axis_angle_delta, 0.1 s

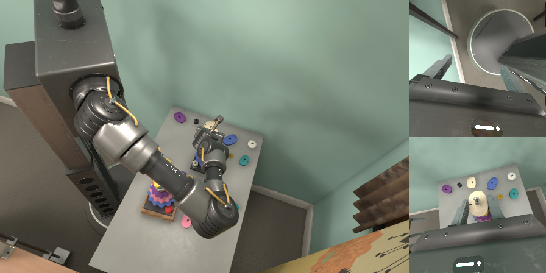R 456 -143 1018, 43 54 -72, 79 -62 0, 41. L 44 164 671, 30 -22 -93, -86 -48 -16, 110. Base. Camera 133 -687 1967, 25 48 -84, 94 -33 9

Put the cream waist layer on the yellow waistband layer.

right position: 0.0 0.0 -5.2; rotation: 0.32 -0.89 -0.32 0.1; gripper: 3.8
left position: 0.0 0.0 0.0
base: 0.0 0.0 0.0
